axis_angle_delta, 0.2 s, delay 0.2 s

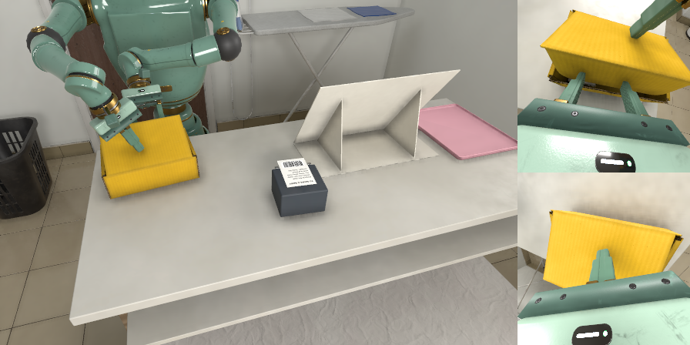R 633 -38 899, -7 34 -94, 52 -79 -32, 0. L 511 -18 885, 70 15 -70, 21 -98 0, 64. Base. Camera 1430 157 1400, -77 13 -62, 17 99 -1

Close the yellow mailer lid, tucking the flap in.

right position: -0.3 -0.1 -0.7; rotation: -0.57 0.79 0.22 0.5; gripper: 0.0
left position: 0.2 0.0 0.0; rotation: -0.01 -0.53 0.85 0.7; gripper: 6.4
